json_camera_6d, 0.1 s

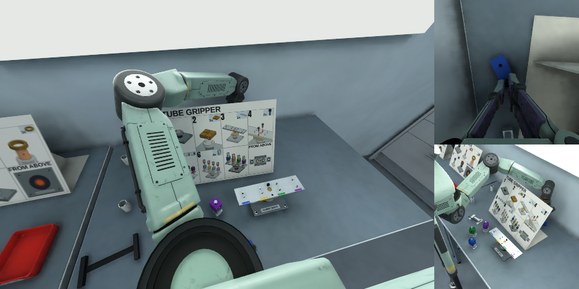R 75 -66 732, 0 67 74, 21 72 -66, 7. Base. Head -12 48. Camera 545, 0 -67 -74
{"arm": {"position": [0.075, -0.066, 0.732], "rotation": [0.978, -0.156, 0.139, 0.209, 0.722, -0.660], "gripper": 0.007}, "base": [0.000, 0.000, 0.000], "head": [-0.211, 0.837]}

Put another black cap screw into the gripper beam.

{"arm": {"position": [0.075, -0.074, 0.722], "rotation": [0.978, -0.157, 0.139, 0.210, 0.722, -0.659], "gripper": 0.006}, "base": [0.000, 0.000, 0.000], "head": [-0.212, 0.836]}
